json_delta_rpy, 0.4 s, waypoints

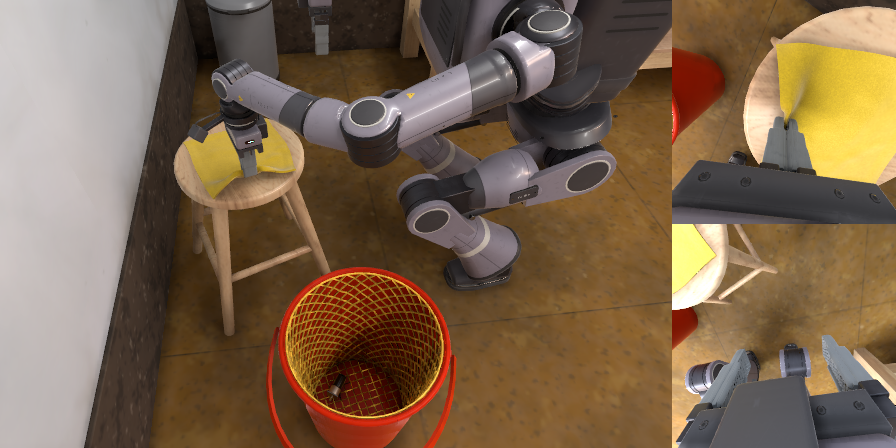R 363 -166 601, 0 0 -100, 0 -100 0, 94. L 543 134 483, 1 1 -100, 31 -95 0, 4. Camera 448 881 1169, -8 -64 -76, -99 12 0

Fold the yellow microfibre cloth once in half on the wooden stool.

{"right": {"position": {"x": 0.1, "y": -0.1, "z": 0.1}}, "left": {"position": {"x": 9.9, "y": -33.3, "z": 49.9}, "rotation": {"roll": 1.9, "pitch": -4.9, "yaw": 0.0}, "grip": 0.03}}
